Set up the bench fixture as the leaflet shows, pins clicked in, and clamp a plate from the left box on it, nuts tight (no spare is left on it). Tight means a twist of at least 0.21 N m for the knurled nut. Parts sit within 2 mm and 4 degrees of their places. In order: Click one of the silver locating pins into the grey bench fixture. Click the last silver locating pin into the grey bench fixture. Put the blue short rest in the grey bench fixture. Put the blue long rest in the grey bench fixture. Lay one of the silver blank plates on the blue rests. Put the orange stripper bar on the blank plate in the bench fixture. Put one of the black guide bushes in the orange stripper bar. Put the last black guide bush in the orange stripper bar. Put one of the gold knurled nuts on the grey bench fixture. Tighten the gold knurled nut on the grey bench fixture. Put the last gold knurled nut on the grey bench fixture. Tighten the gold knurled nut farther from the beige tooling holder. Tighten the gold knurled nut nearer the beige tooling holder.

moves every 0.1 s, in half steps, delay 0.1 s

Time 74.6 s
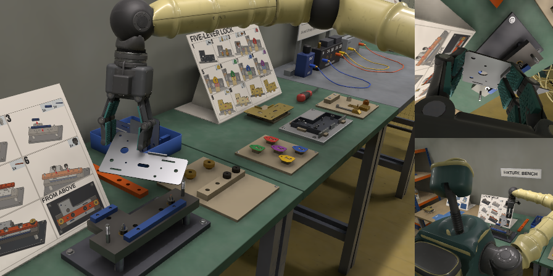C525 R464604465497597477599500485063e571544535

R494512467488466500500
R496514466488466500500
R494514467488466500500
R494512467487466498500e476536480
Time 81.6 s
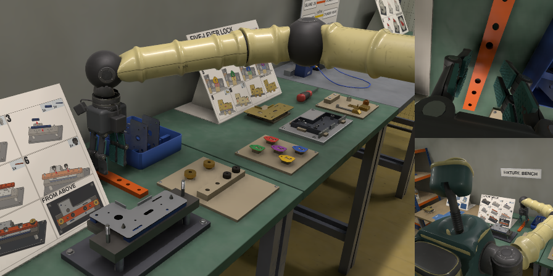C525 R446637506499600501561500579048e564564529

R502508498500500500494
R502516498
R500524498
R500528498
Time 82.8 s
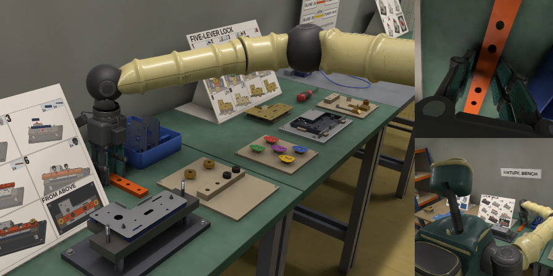C525 R447645505500600501562500579038e563567528

hold
hold
hold
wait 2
R502486500500502500500
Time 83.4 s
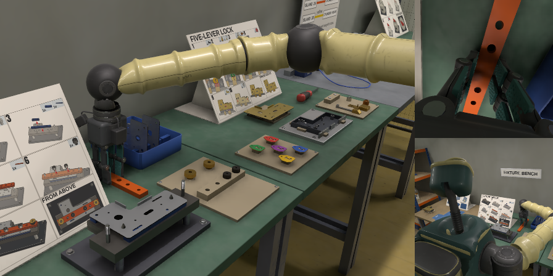C525 R447645505499600500561500579028e563567528

R503472495500508500500
R507452484500520500500
R513438473500530500500
R518438464500534500500
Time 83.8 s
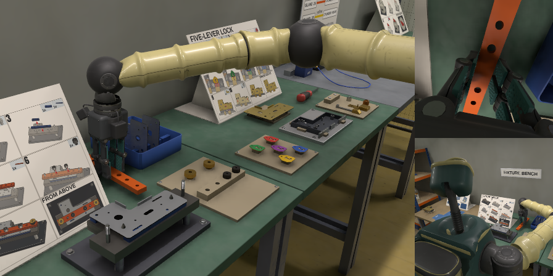C525 R448637502499600501572500569028e565562530

R520448457500536498500
R523454453500536498500e507484507
R525458450500536500500
R525462448500534500500
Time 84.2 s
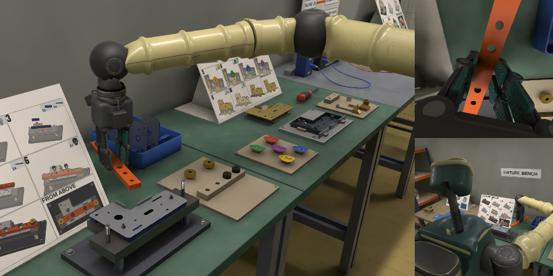C525 R453627493499600501588500547028e566558532

R526464446500534498500
R526464446498536498500
R526466444498536500500
R528470444500534500500
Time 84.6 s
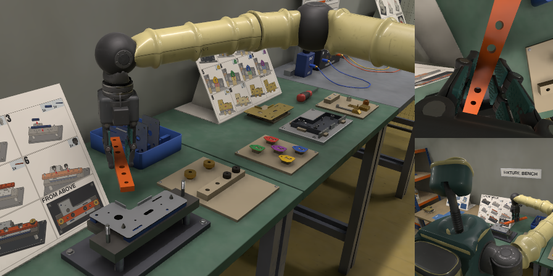C525 R459620481499600501598500521028e567554532

R528472444500534498500
R527474442500536498500
R527474442500536498500
R529476441500534500500
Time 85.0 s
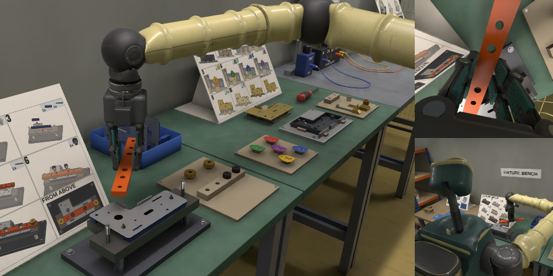C525 R465615468500600501600500494028e566550531

R529478441500534500500e495496495
R529482441500534500500e493500493
R527486440500536498500e488492488
R527488440500536498500
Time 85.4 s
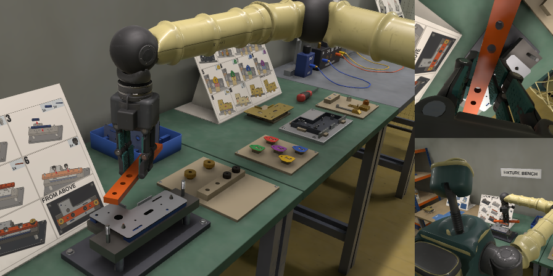C525 R471612456500600501594500467028e565549530

R529494439500534500500
R529500441498534500500
R526510446498532500500
R518518464500522498500
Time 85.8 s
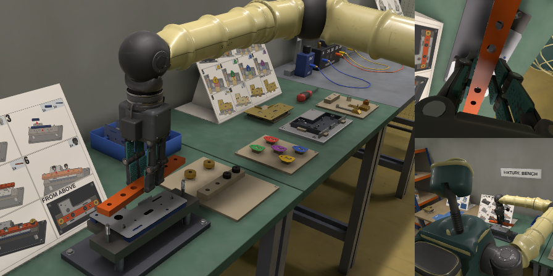C525 R477613443500600500583500444028e562548527

R507520484500512498500
R502510498500506500500
hold
hold
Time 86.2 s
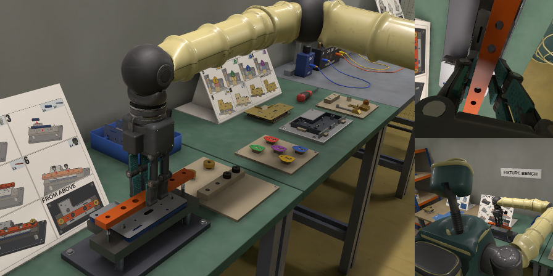C525 R478616441501600501579500439028e561549527

hold
R500498500
R500502500
R498504500500500502500
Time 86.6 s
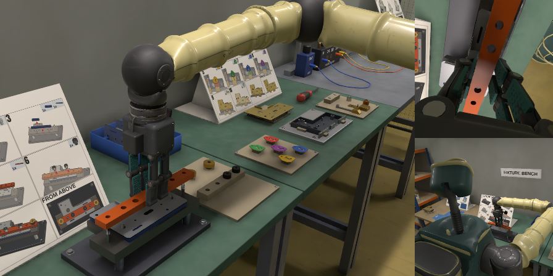C525 R478617441501600501579500439028e561549527

R498506498
R500506498
R502508500
R502508500e503514504
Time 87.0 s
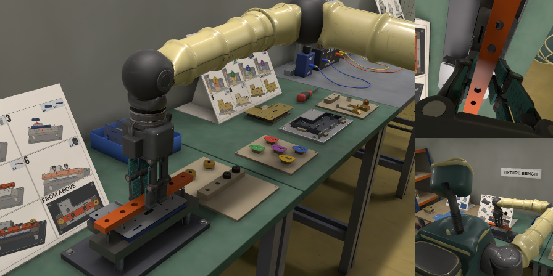C525 R477619441500600501579501439028e561550526

R500506500e503514504
R500506500e500506500
R500506498
R500508498
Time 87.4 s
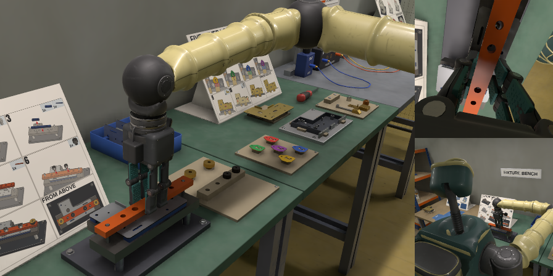C525 R477622441500600501579501439028e561553527

R502506500
R502506500
R500506500
R500506500
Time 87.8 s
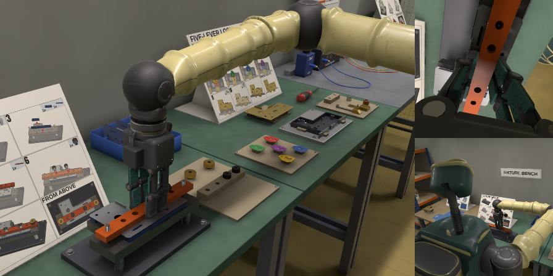C525 R477624441500600501579501439028e561554526

hold
hold
R500502498500500500515
R500498498500500500504
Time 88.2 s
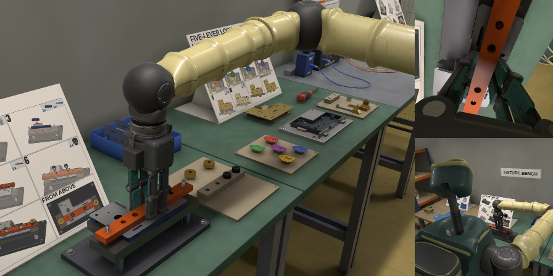C525 R477624441500600501579501439030e561554526

R502486500
R503472504
R514460520
R528454541
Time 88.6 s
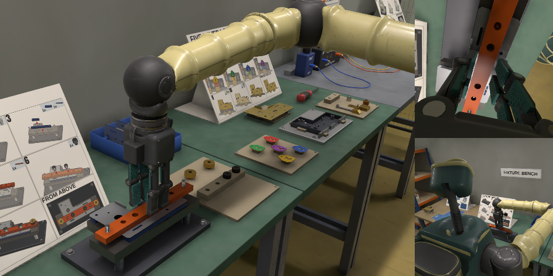C525 R479619443500600501579501439032e563550528

R545464565
R556482581500500498506e577498562
R560496590
R561504592
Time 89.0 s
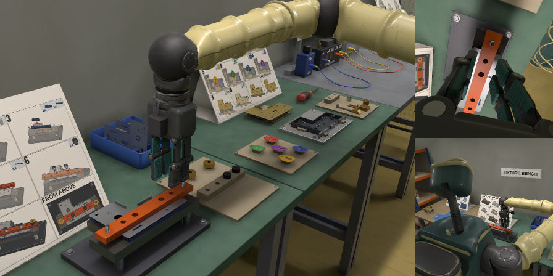C525 R490614460500600501579501439038e578548540

R562510590
R562516590e593510551
R560520588e590518546
R558524589500500498500e589516540
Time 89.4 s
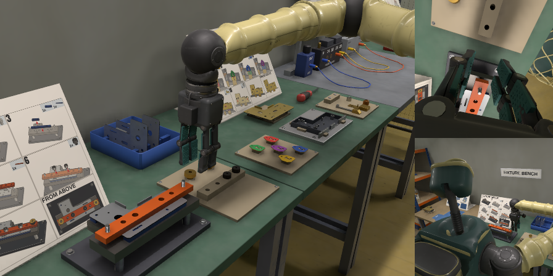C525 R504617479500600501579501439038e599550552

R557530587e590510536
R557538583e587520530
R550538578e585518526
R543544567e567520518
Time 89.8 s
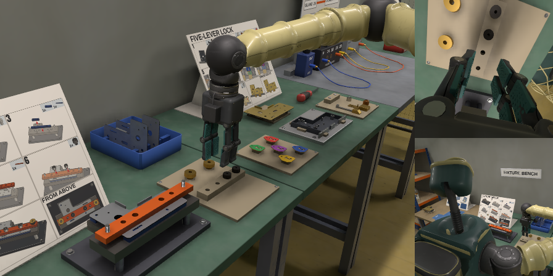C525 R516625498500600500579500439038e618554559

R526538542
R511528516
R503518504
hold
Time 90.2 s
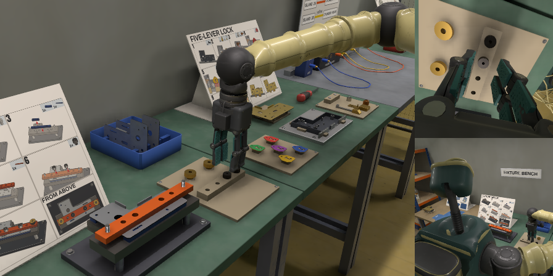C525 R520632504500600500579500439038e624556560

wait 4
R500500498
hold
hold
R500498498
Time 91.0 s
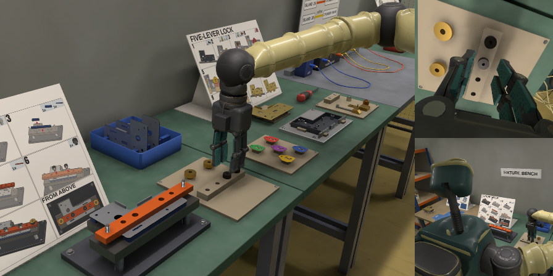C525 R520632504500600501579500439038e624556560

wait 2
R498508498500500500493
R498516498
R500524500498500500500
R500526500
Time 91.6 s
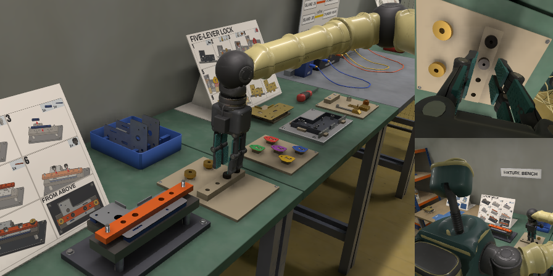C525 R519634504501600500579500439031e623558560

R500524500
R500518498
R500508498
hold
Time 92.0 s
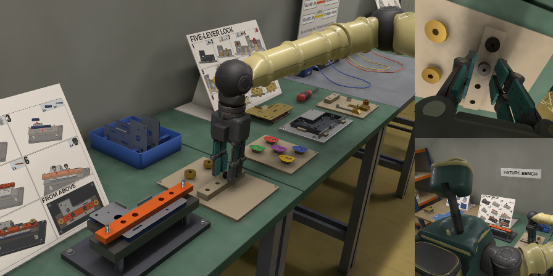C525 R519639504501600500579499439031e623559560

R500500500500500502497
R500500500
hold
R500498498500500500472
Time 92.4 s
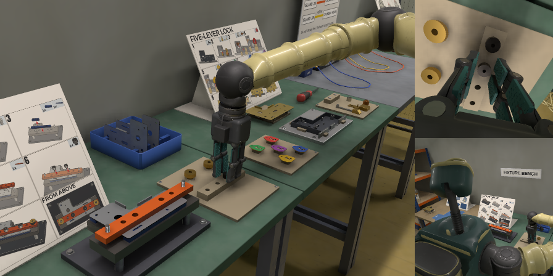C525 R519639504500600500579500439028e623559560

hold
hold
hold
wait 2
R500488500
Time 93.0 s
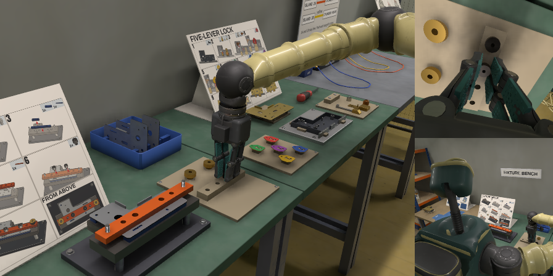C525 R519639504500600500579500439017e623559560

R500472498
R497454494e500488500
R491442487
R477438468500500498500
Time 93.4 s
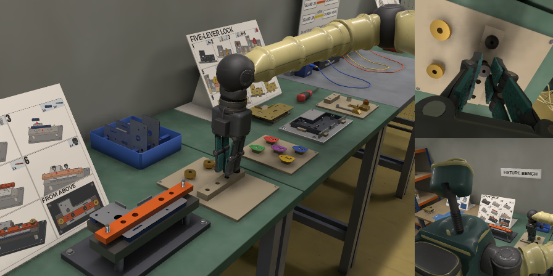C525 R519632503499600500579500439017e623556560

R461438446
R450446430
R446456423e415482472
R446466421e417488469
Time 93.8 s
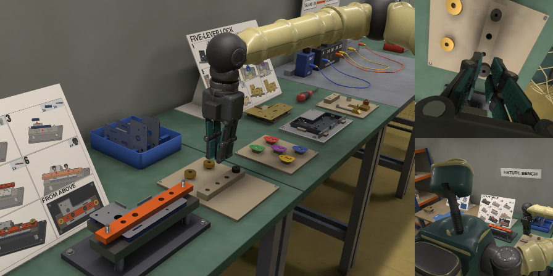C525 R510619491500600500579500439017e608550555

R444474421500500500500e414486464
R444476419e413490460
R443478415e414492457
R445484415e418492455
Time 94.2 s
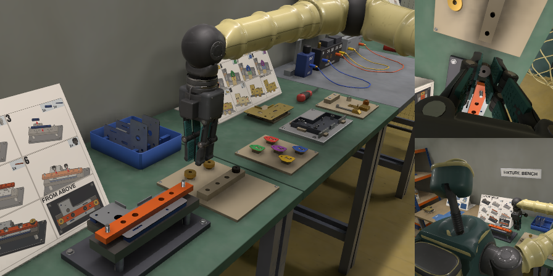C525 R498613473501600500579499439017e589548547

R443488415e419492450
R443490415e420496446
R443492415e422496442
R445498415e423498437
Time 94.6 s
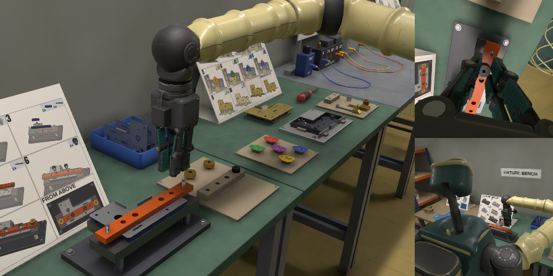C525 R485611455501600500579499439017e570546535

R447506416e429504438
R451516426e438510443
R460522439e450514451
R476526462
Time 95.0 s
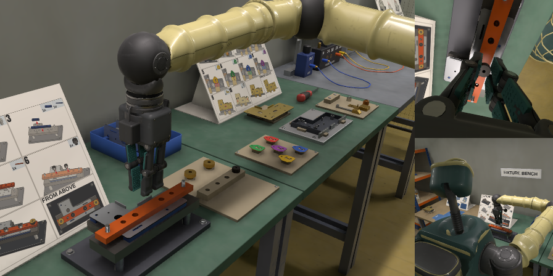C525 R474613437501600500579499439017e556548522

R491526485
R500514498500500500500
hold
hold
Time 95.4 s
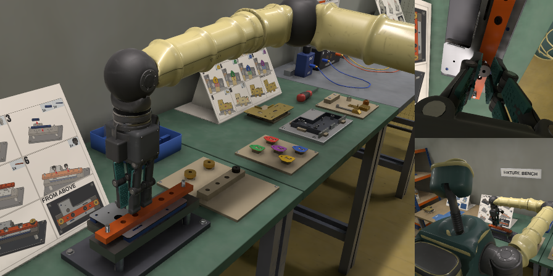C525 R472617434501600500579500439017e555550520

R500502500
R500506502
R502508502
R502510500
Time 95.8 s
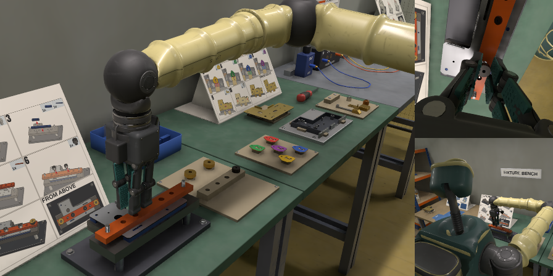C525 R472618434501600500579499439017e555550520

R500510500
R500510500
R500512500
R500512500
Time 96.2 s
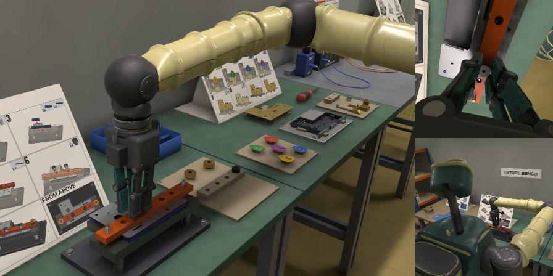C525 R472620434501600500579500439017e555551520

R500510500
R500506500
hold
hold
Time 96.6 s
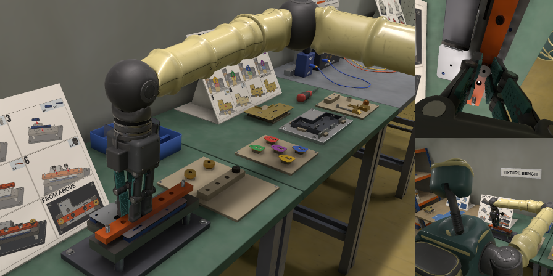C525 R472621434500600500579500439017e555552520

R500504500500500500515
R500498500500500500521
R500486500
R502472502
R511464514
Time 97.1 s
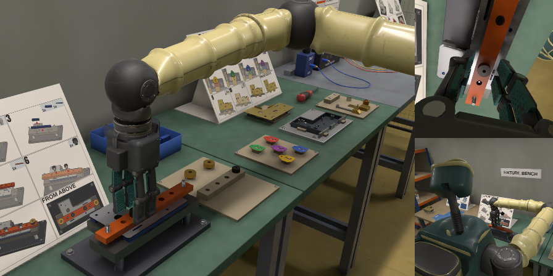C525 R472620434500600500579500439038e555550520

R522462530e525484526
R539472556e548490548
R554484577e565494561
R559492586e578496568
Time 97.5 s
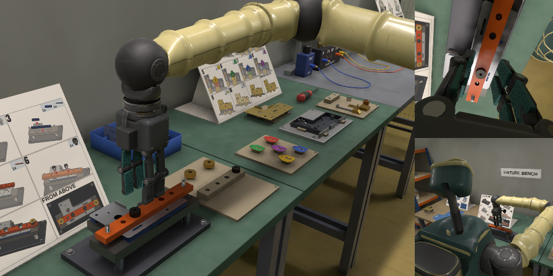C525 R478613443500600500579500439038e565547530

R559498586e580500564
R559506586e583502561
R559510586e582502554
R559512586e583506549
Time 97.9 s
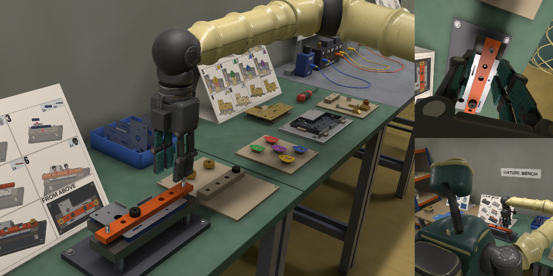C525 R491613462500600500579500439038e583548544

R559512586e587510548
R559514586e588508544
R559520584e589506540
R559524582e590510536
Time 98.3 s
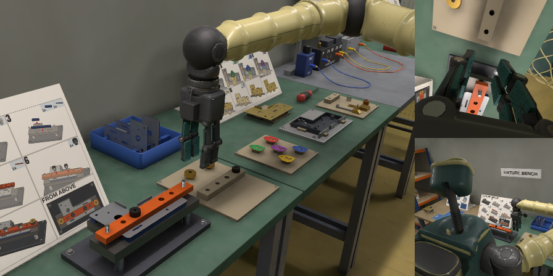C525 R505616482500600500579500439038e603550554

R557522585e587512530
R559526582e587516526
R556532581e586514522
R551540574
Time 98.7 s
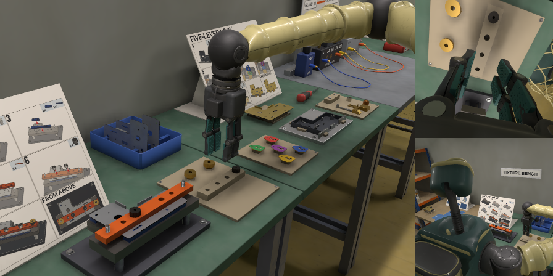C525 R517622500500600500579500439038e623553560

R543538563
R526534538
R511528514
R502516502502500500500
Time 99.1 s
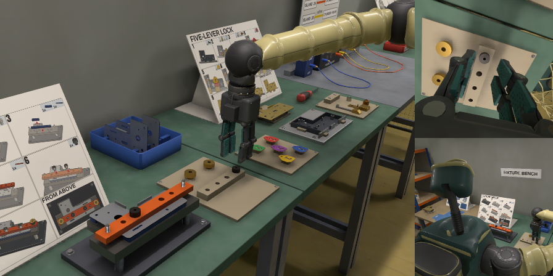C525 R525630511500600500579499439038e632555562

hold
hold
hold
R498508498500500500493
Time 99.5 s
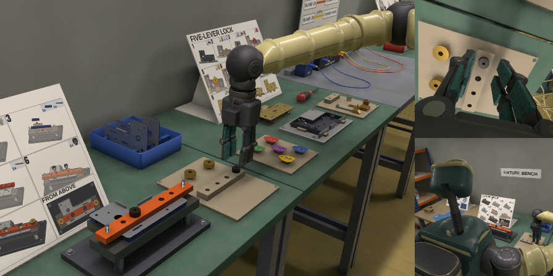C525 R526632512501600500579500439038e633555562

R500516498
R500524500
R500526500500500502500
R500524500
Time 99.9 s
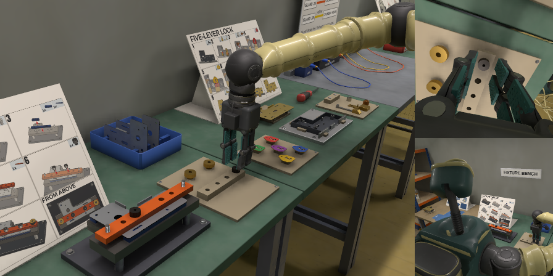C525 R525636512500600500579500439031e632557562

R500518500e502518500
hold
hold
R500500498
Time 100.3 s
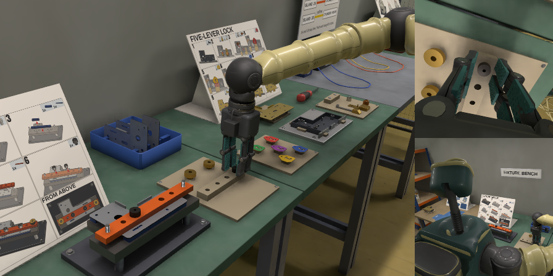C525 R525639512500600500579500439031e632559562

R500500498500500500497
R500500498500500500507
R500498500500500500490
R500498500500500500472
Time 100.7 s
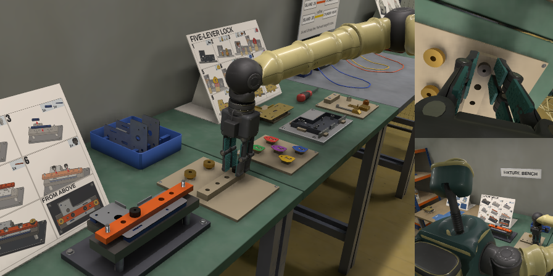C525 R525639512500600500579500439027e632559562

hold
hold
hold
hold
R500486498
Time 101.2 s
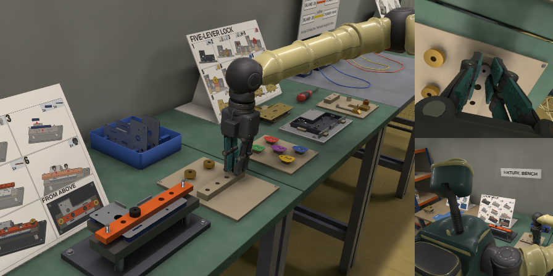C525 R525639512500600500579500439017e632559562

R500472498
R497454494
R493442487
R477436464
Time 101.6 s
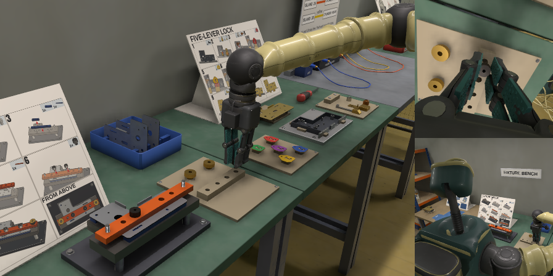C525 R525630511499600500579501439017e632555562

R460438440e441476489
R451450426500500498500e424486484
R446458419
R445466417
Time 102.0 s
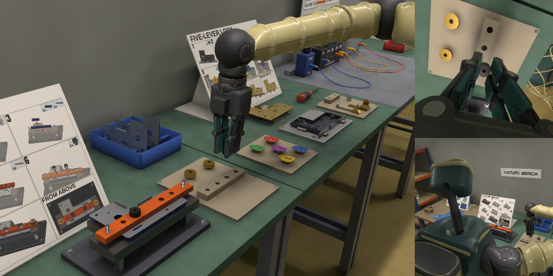C525 R515618496500600500579500439017e616550558

R443472415
R443476413500500500500e408492465
R442478411
R443484413
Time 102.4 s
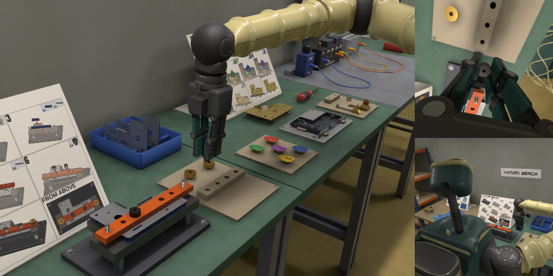C525 R502613477501600500579500439017e596547551

R442488411
R442496411e412498448
R443502415e419508448
R449512424e425512447
